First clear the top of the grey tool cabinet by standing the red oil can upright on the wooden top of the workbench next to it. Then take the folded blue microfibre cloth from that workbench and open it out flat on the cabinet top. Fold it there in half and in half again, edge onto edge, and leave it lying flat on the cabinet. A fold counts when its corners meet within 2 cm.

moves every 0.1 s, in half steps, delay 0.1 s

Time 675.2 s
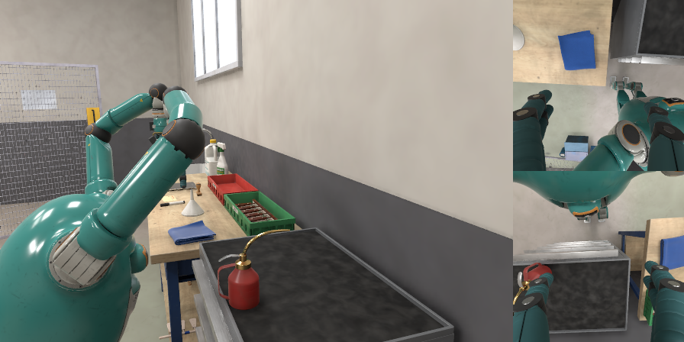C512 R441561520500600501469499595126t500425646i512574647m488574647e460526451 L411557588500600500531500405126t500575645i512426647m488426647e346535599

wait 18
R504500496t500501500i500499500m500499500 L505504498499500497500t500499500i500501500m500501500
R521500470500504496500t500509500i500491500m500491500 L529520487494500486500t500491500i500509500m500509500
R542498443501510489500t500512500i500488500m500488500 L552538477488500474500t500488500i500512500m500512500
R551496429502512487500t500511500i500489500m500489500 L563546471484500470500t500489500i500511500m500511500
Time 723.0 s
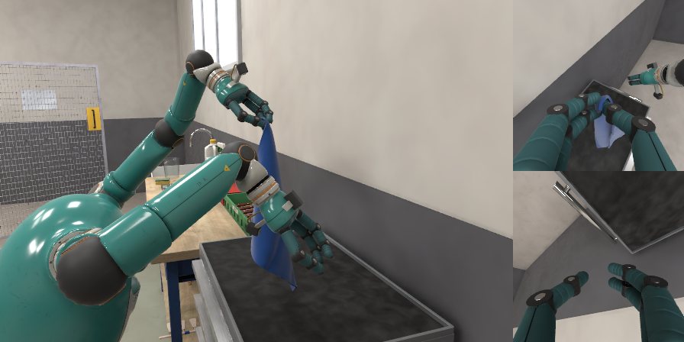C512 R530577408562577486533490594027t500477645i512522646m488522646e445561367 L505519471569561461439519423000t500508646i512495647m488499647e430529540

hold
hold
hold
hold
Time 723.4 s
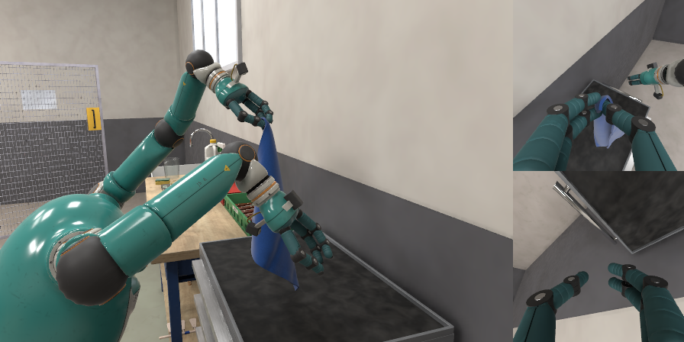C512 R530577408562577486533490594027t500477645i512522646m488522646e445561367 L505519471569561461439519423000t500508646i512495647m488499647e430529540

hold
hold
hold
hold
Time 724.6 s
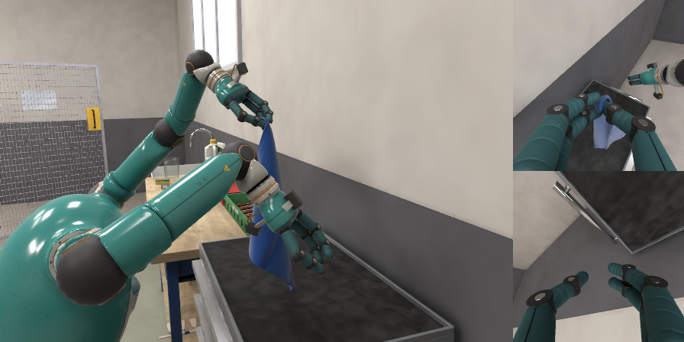C512 R530577408562577486533490594027t500477645i512522646m488522646e445561367 L505519471569561461439519423000t500508646i512495647m488499647e430529540

hold
hold
hold
hold
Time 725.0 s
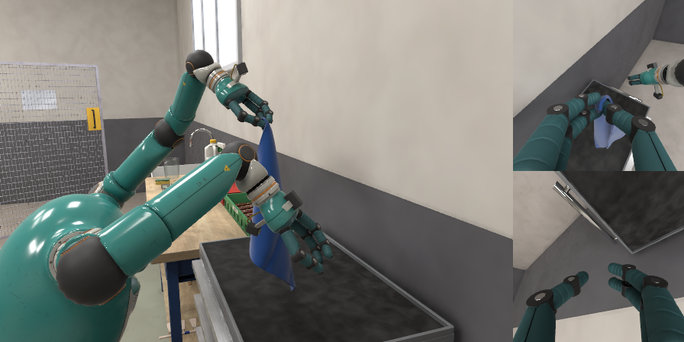C512 R530577408562577486533490594027t500477645i512522646m488522646e445561367 L505519471569561461439519423000t500508646i512495647m488499647e430529540

hold
hold
hold
hold
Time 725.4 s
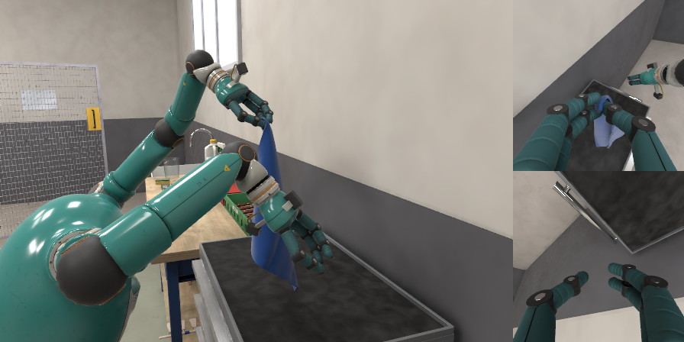C512 R530577408562577486533490594027t500477645i512522646m488522646e445561367 L505519471569561461439519423000t500508646i512495647m488499647e430529540

hold
hold
hold
hold
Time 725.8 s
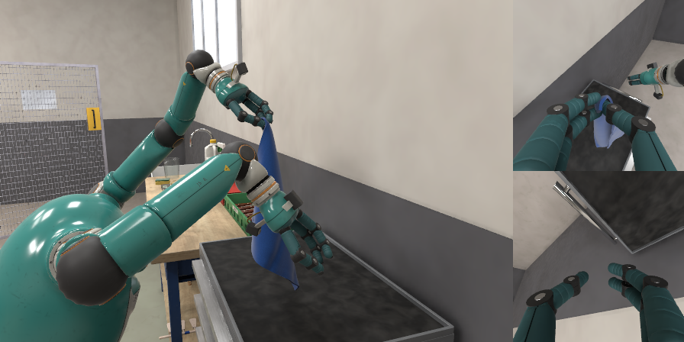C512 R530577408562577486533490594027t500477645i512522646m488522646e445561367 L505519471569561461439519423000t500508646i512495647m488499647e430529540

hold
hold
hold
hold
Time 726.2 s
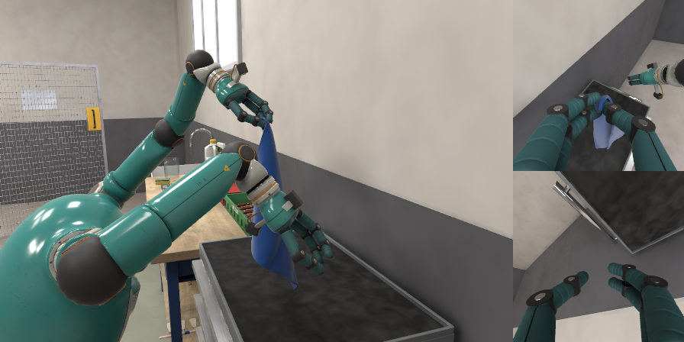C512 R530577408562577486533490594027t500477645i512522646m488522646e445561367 L505519471569561461439519423000t500508646i512495647m488499647e430529540

hold
hold
hold
hold
hold
